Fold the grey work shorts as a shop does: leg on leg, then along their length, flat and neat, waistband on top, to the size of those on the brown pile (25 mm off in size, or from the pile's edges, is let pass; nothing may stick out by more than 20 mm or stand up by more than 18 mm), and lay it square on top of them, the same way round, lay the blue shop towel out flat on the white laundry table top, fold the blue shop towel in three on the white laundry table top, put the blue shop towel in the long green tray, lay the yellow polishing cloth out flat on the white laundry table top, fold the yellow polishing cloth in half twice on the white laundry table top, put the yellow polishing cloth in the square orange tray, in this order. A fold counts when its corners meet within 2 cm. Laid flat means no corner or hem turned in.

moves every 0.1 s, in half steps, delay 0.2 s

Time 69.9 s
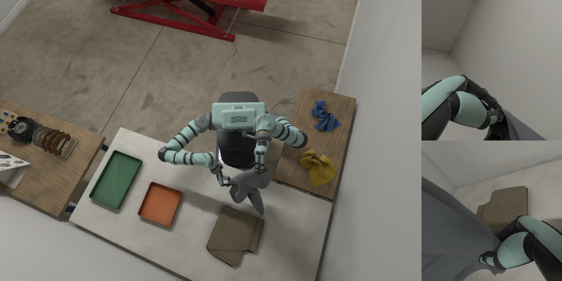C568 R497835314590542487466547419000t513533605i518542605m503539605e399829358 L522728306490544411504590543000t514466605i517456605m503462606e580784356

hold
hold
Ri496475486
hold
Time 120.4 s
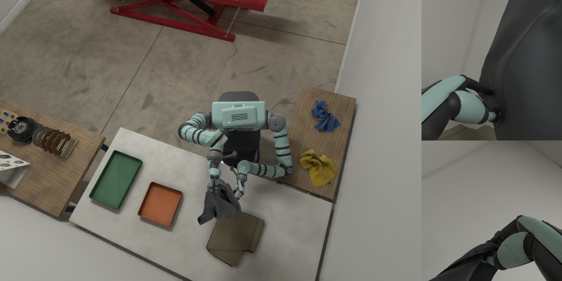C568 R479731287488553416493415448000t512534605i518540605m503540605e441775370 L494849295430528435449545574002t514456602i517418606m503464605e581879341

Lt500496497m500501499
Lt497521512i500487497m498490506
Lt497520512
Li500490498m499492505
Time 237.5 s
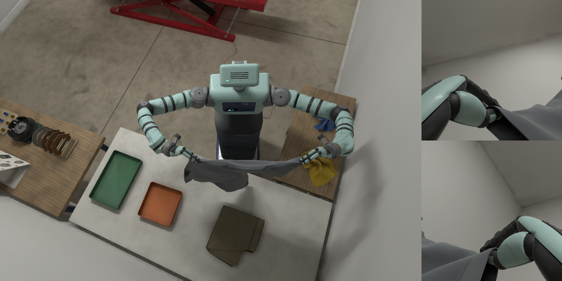C568 R459735318582530451525405484000t513534605i518541605m503538605e386771401 L567736314415530458527595514000t513463604i518458605m503464604e635785387

hold
hold
hold
hold
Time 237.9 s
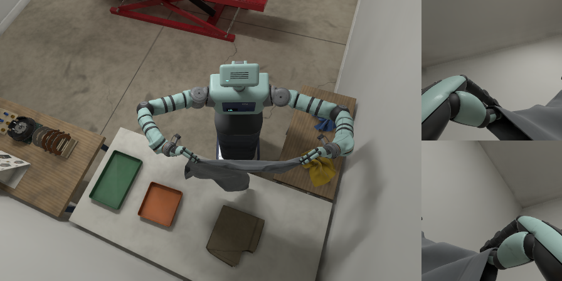C568 R459735318582530451525405484000t513534605i518541605m503538605e386771401 L567736314415530458527595514000t513463604i518458605m503464604e635785387

hold
hold
hold
hold
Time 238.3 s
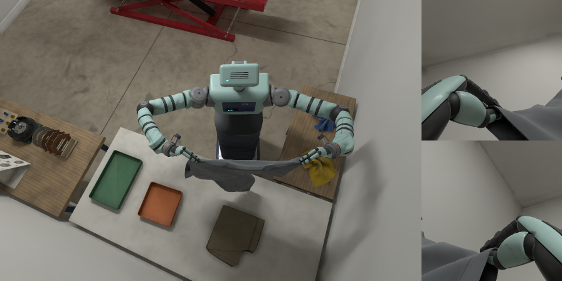C568 R459735318582530451525405484000t513534605i518541605m503538605e386771401 L567736314415530458527595514000t513463604i518458605m503464604e635785387

hold
hold
hold
hold
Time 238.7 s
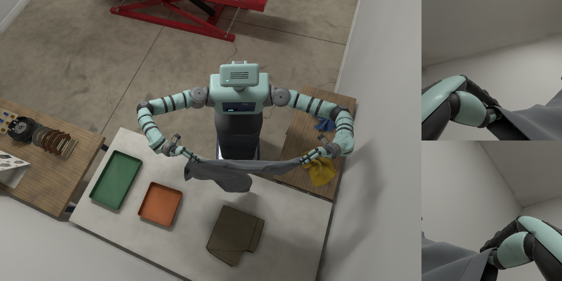C568 R459735318582530451525405484000t513534605i518541605m503538605e386771401 L567736314415530458527595514000t513463604i518458605m503464604e635785387

hold
hold
hold
hold
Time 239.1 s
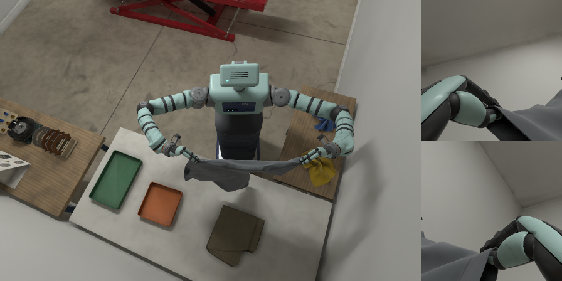C568 R459735318582530451525405484000t513534605i518541605m503538605e386771401 L567736314415530458527595514000t513463604i518458605m503464604e635785387

hold
hold
hold
hold
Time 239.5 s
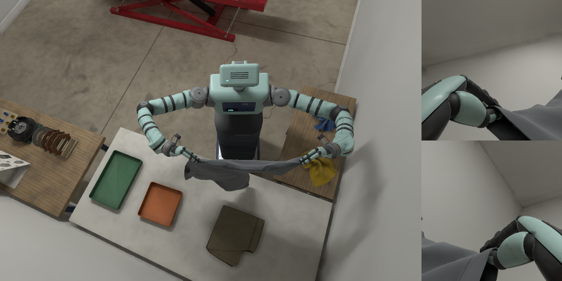C568 R459735318582530451525405484000t513534605i518541605m503538605e386771401 L567736314415530458527595514000t513463604i518458605m503464604e635785387

hold
hold
hold
hold
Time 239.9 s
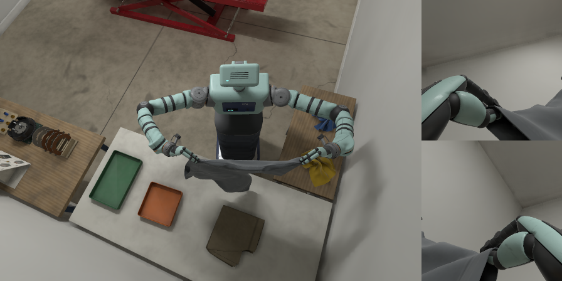C568 R459735318582530451525405484000t513534605i518541605m503538605e386771401 L567736314415530458527595514000t513463604i518458605m503464604e635785387

hold
hold
hold
hold
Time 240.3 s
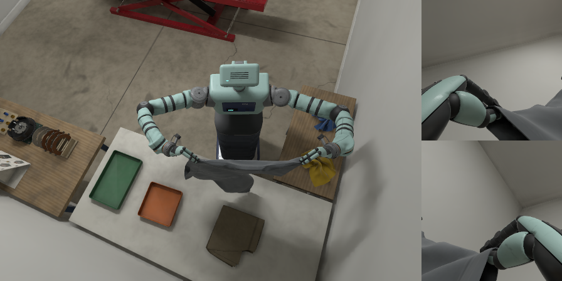C568 R459735318582530451525405484000t513534605i518541605m503538605e386771401 L567736314415530458527595514000t513463604i518458605m503464604e635785387

hold
hold
hold
hold
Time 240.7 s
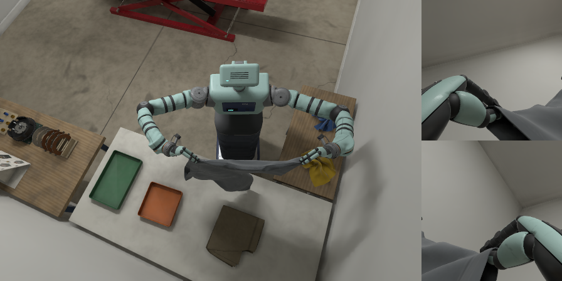C568 R459735318582530451525405484000t513534605i518541605m503538605e386771401 L567736314415530458527595514000t513463604i518458605m503464604e635785387

hold
hold
hold
hold
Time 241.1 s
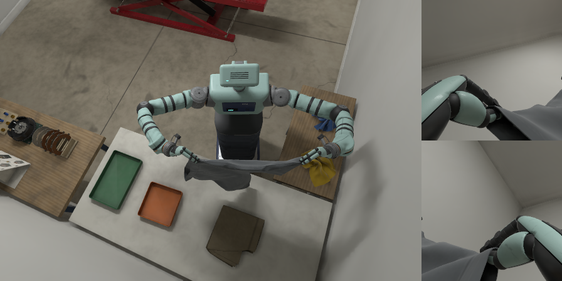C568 R459735318582530451525405484000t513534605i518541605m503538605e386771401 L567736314415530458527595514000t513463604i518458605m503464604e635785387

B499502496
B497506483
B494511467
B491517452
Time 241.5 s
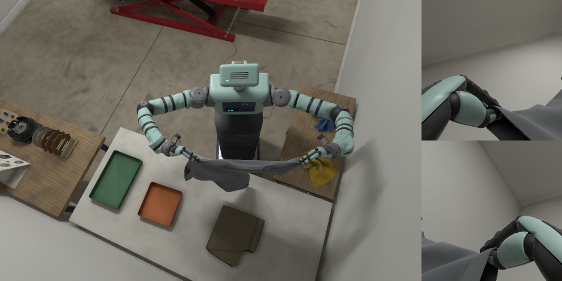C568 R458735318581530450525405484000t513534605i518541605m503538605e386771401 L567736314414531458527595514000t513463604i518458605m503464604e635785387

B489521442
B488522437
B488522438
B489520444
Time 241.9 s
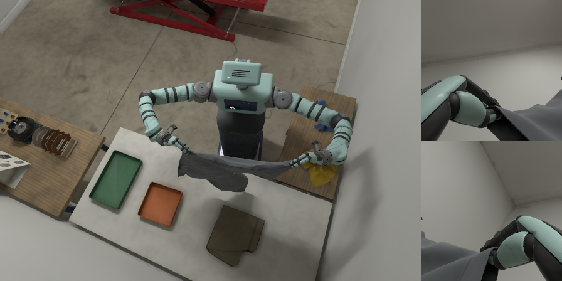C568 R449735330574530439523405481000t513534605i518541605m503538605e389771422 L555735311410531470529595510000t513463604i518458605m503464604e634785374

B491516455
B494510470
B498504487
hold
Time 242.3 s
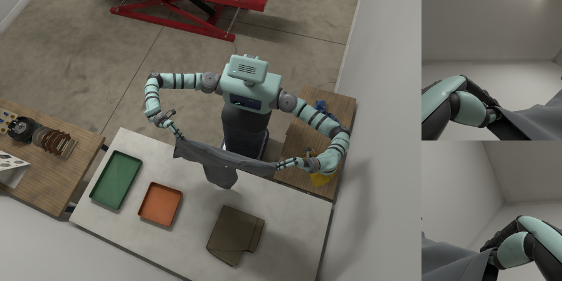C568 R441735346562530428519405477000t513534605i518541605m503538605e397771447 L543736309406530486530595505000t513463604i518458605m503464604e629785357

hold
hold
L505496507
hold
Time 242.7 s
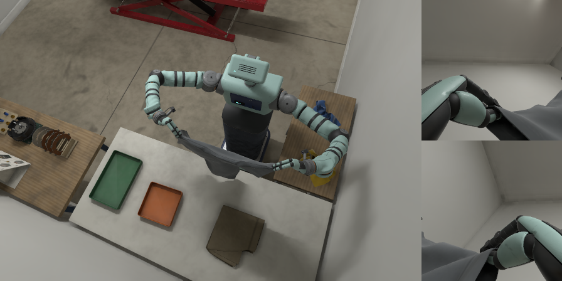C568 R439735348561530426519405477000t513534605i518541605m503538605e398771450 L540736309406531488530595504000t513463604i518458605m503464604e628785355

hold
hold
hold
hold
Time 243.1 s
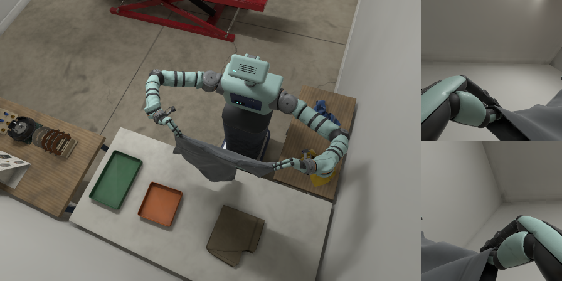C568 R440735348561530426519405477000t513534605i518541605m503538605e398771450 L541736309405530488530595504000t513463604i518458605m503464604e629785356

hold
hold
L502494506
R501494504e500504496 Le496502495
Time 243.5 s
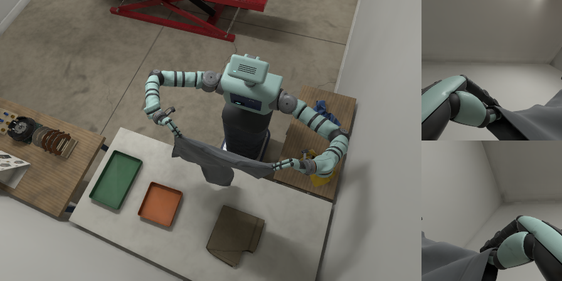C568 R439735348561530427519405477000t513534605i518541605m503538605e398771450 L540736309406531488530595504000t513463604i518458605m503464604e629785356

Re502506493 Le495506493
Re502510493 Le493508494
R500494504e502512493 L501494504e493510492
Re502514493 Le492512490
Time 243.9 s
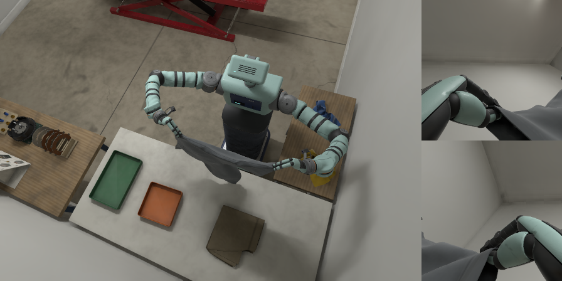C568 R440735348561530427519405477000t513534605i518541605m503538605e398771450 L541736309406531488530595504000t513463604i518458605m503464604e628785355

Re503516490 Le492514490
R502494506e502520489 Le489516489
Re501522487 Le488520485
Re503520486 Le486518486
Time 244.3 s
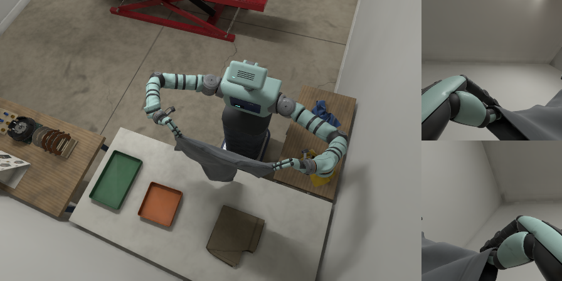C568 R440735348561530427519405477000t513534605i518541605m503538605e398774449 L541735309406531488530595504000t513463604i518458605m503464604e627788354

Re502524484 L501494504e485520484
Re502524484 Le485522484
Re506516487 Le485520484
Re509514490 Le483522483
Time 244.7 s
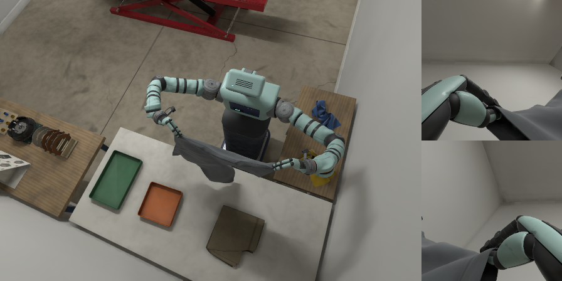C568 R440735348561530427519405477000t513534604i518541605m503538605e399779446 L541735309406531488531595504000t513463604i518458605m503464604e625792351

Re508516488 Le480526482
Re508516488 Le479526480
Re510516487 Le479522480
Re509518486 Le477524479
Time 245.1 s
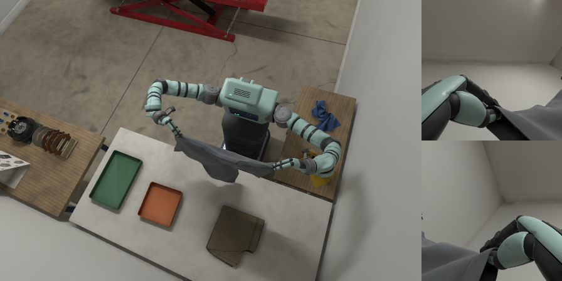C568 R440735348561530427519405477000t513534605i518541605m503538605e400783444 L541735309406531488531595504000t513463604i518458605m503464604e621796348

Re509520484 Le477526479
Re511518485 L501496504e476522482
R500498504e511520483 L501498504e475524480
Re509518484 Le478520481
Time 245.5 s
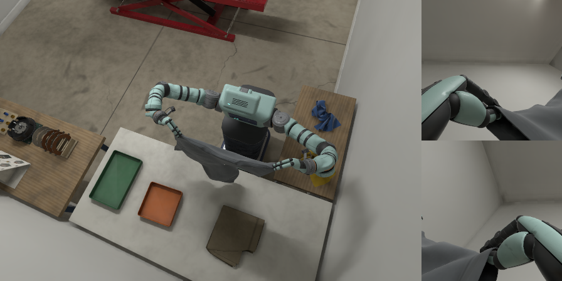C568 R440735348561530427519405477000t513534605i518541605m503538605e402787441 L541735309406531488531595504000t513463604i518458605m503464604e617801344

R501496504e506512487 Le482512488
L501498504
R501498504e503506492 Le493508492
hold
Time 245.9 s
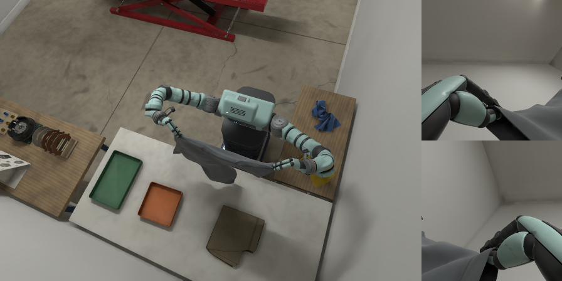C568 R439735348561530427519405477000t513534604i518541605m503538605e404790439 L541735309406531488530595504000t513463604i518458605m503464604e612805341

hold
hold
hold
R500498504
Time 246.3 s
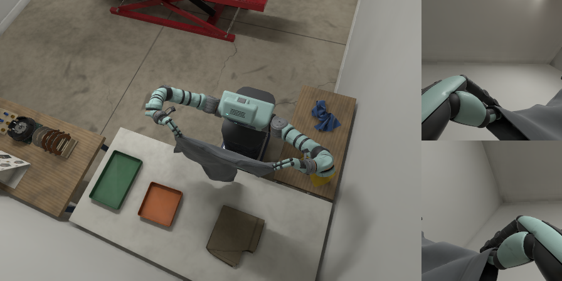C568 R440735348561530426519405477000t513534604i518541605m503538605e404791438 L541735309406531488530595504000t513463604i518458605m503464604e612806341

hold
hold
hold
hold
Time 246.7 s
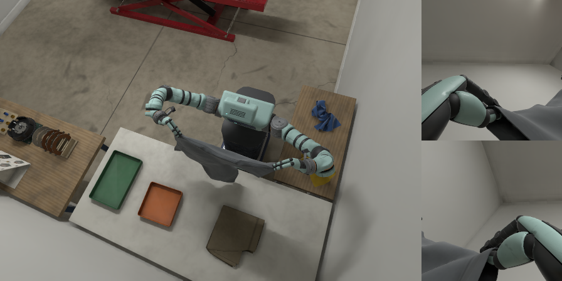C568 R440735348561530426519405477000t513534605i518541605m503538605e404791438 L541735309405530488530595504000t513463604i518458605m503464604e612806341

hold
hold
hold
hold
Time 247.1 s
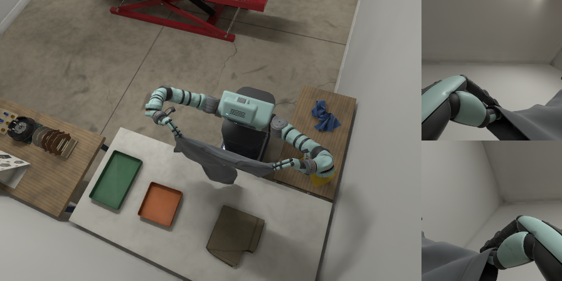C568 R440735348561530426519405477000t513534605i518541605m503538605e404791438 L541736309405530488530595504000t513463604i518458605m503464604e612806341

hold
hold
hold
hold
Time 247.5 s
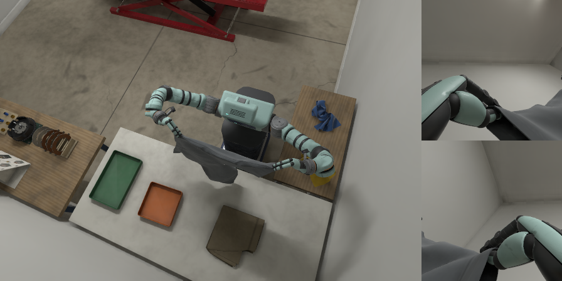C568 R440735348561530426519405477000t513534605i518541605m503538605e404791438 L541736309405530488530595504000t513463604i518458605m503464604e612806341

hold
hold
hold
hold
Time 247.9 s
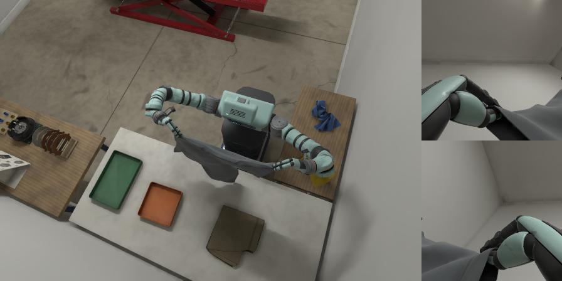C568 R440735348561530426519405477000t513534605i518541605m503538605e404791438 L541736309406530488530595504000t513463604i518458605m503464604e612806341

hold
hold
hold
hold
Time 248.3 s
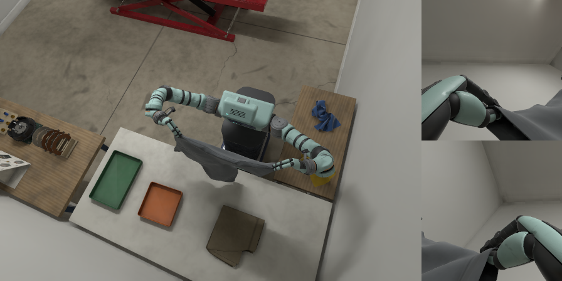C568 R440735348561530426519405477000t513534605i518541605m503538605e404791438 L541736309406530488530595504000t513463604i518458605m503464604e612806341

hold
hold
hold
hold
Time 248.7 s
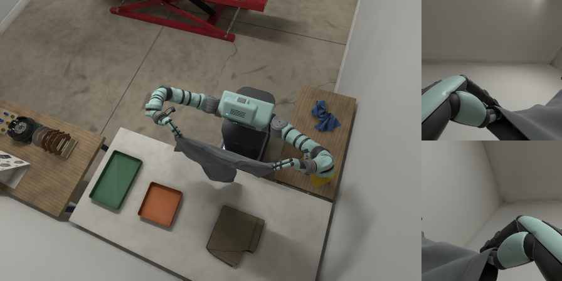C568 R440735348561530426519405477000t513534605i518541605m503538605e404791438 L541736309406530488530595504000t513463604i518458605m503464604e612806341

hold
hold
hold
hold
hold
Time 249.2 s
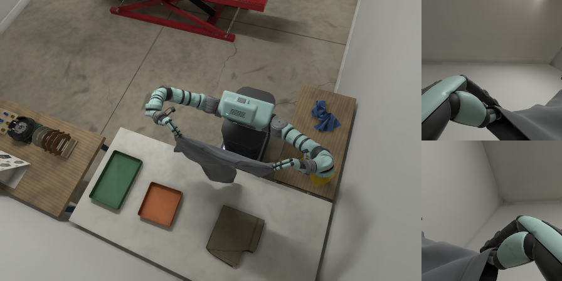C568 R440735348561530426519405477000t513534605i518541605m503538605e404791438 L541736309406530488530595504000t513463604i518458605m503464604e612806341

hold
hold
hold
hold
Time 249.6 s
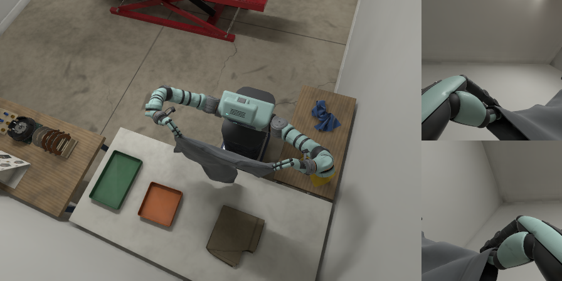C568 R440735348561530426519405477000t513534605i518541605m503538605e404791438 L541736309406530488530595504000t513463604i518458605m503464604e612806341

hold
hold
hold
hold
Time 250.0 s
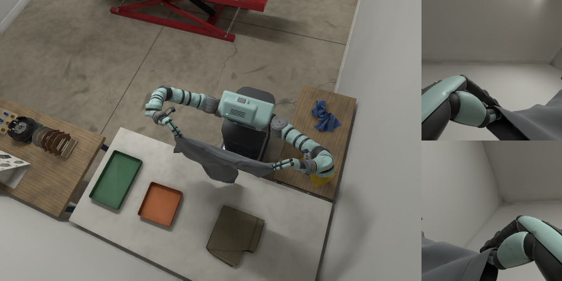C568 R439735348561530426519405477000t513534605i518541605m503538605e404791438 L541736309406530488530595504000t513463604i518458605m503464604e612806341

hold
hold
hold
hold
hold
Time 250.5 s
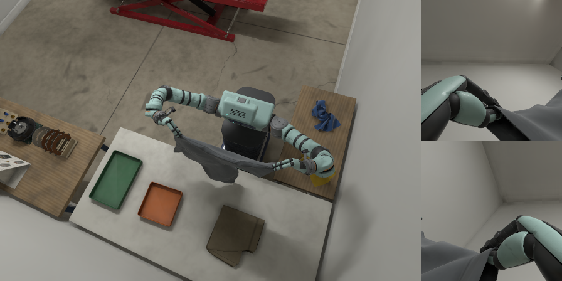C568 R440735348561530426519405477000t513534605i518541605m503538605e404791438 L541736309406530488530595504000t513463604i518458605m503464604e612806341

hold
hold
hold
hold
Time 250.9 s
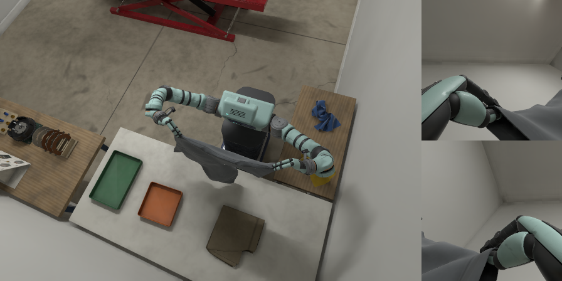C568 R439735348561530426519405477000t513534605i518541605m503538605e404791438 L541736309406530488530595504000t513463604i518458605m503464604e612806341

hold
hold
hold
hold
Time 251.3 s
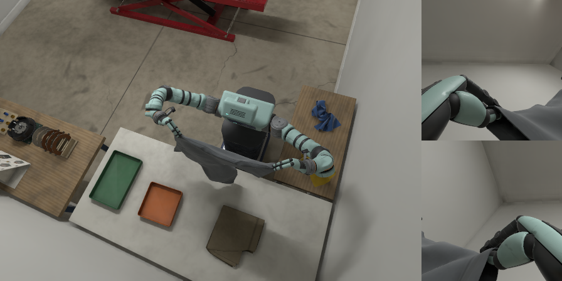C568 R439735348561530426519405477000t513534605i518541605m503538605e404791438 L541736309406530488530595504000t513463604i518458605m503464604e612806341

hold
hold
hold
hold
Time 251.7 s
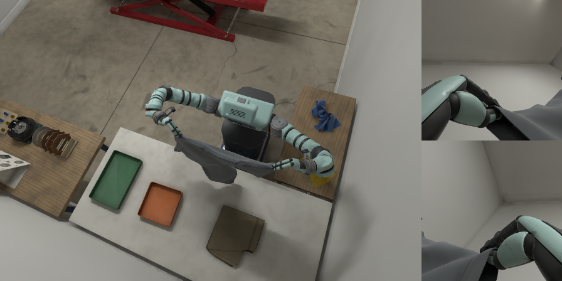C568 R439735348561530426519405477000t513534605i518541605m503538605e404791438 L541736309406530488530595504000t513463604i518458605m503464604e612806341

hold
hold
hold
hold
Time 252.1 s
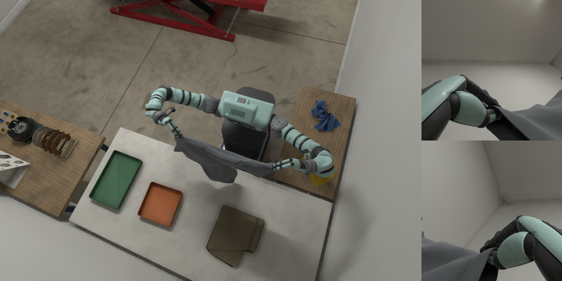C568 R439735348561530426519405477000t513534605i518541605m503538605e404791438 L541736309406530488530595504000t513463604i518458605m503464604e612806341

hold
hold
hold
hold
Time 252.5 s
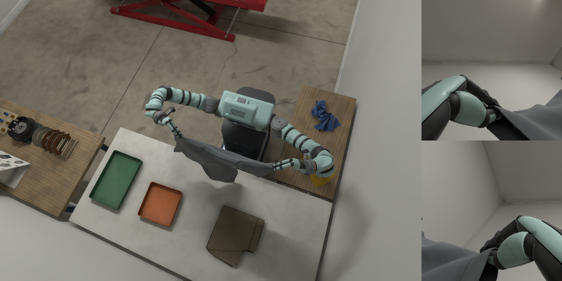C568 R439735348561530426519405477000t513534605i518541605m503538605e404791438 L541736309406530488530595504000t513463604i518458605m503464604e612806341

hold
hold
hold
hold
